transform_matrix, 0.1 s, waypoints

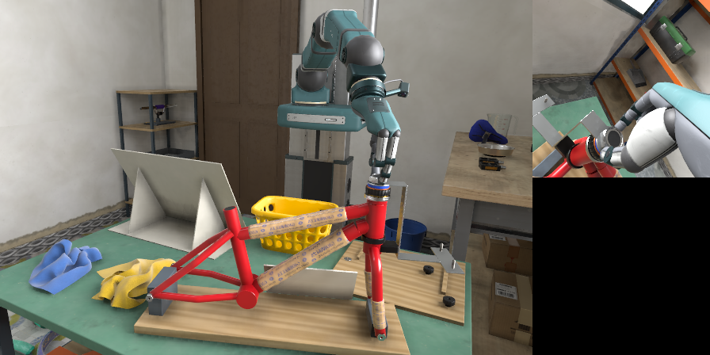R 756 351 1068, -1 0 -100, 90 43 0, 16, tips 16 24 124, 15 66 125, 6 44 70. Base. Camera 1446 432 1234, -89 -39 -26, -40 91 2
matrix: -0.430 0.903 -0.005 0.756 0.903 0.430 0.001 0.351 0.003 -0.004 -1.000 1.068; gripper: 0.016; thumb: 0.016 0.024 0.124; index: 0.015 0.066 0.125; middle: 0.006 0.044 0.070
base: 0.000 0.000 0.000

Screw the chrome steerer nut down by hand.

matrix: -0.425 0.905 -0.002 0.756 0.905 0.424 -0.006 0.351 -0.004 -0.004 -1.000 1.070; gripper: 0.023; thumb: 0.016 0.019 0.124; index: 0.014 0.071 0.125
base: 0.000 0.000 0.001
